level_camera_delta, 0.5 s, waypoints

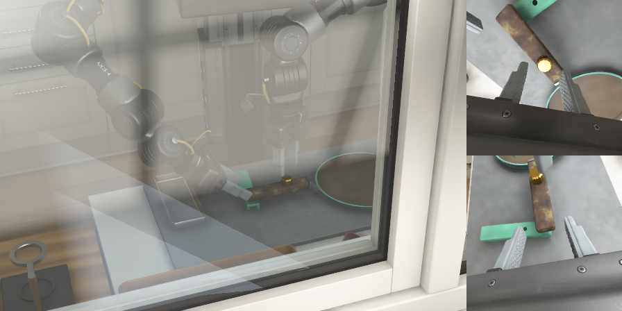R -20 924 1359, 73 64 23, 30 0 -95, 55. L 78 893 1390, 0 100 0, 56 0 83, 45. Camera 1003, -2 53 85, 100 4 0

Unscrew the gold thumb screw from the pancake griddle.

R525520509500501500500 L502534499499500500500
